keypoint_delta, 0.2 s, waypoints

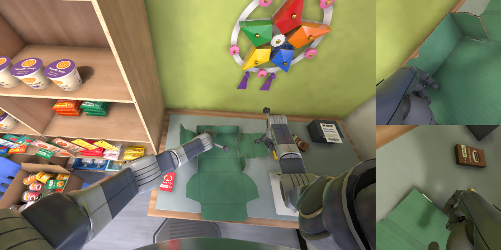R 396 808 399, -37 93 -3, 93 37 9, 33, tips 16 16 107, 15 85 108, 6 44 74, -10 40 66, -22 39 59. L 121 822 408, 2 100 -1, -38 0 -93, 49, tips 16 -3 125, 15 -90 126, 6 -44 74, -10 -40 66, -21 -39 59. Base. Head -6 57. Camera 1688, 0 84 54, 100 0 0

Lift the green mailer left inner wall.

R483479501500499498488497498t500500500i502486498m500500500r500500500l500500500 L494519492502499514489499488t505481499i503510500m500500500r500500500l500500500 B500500500
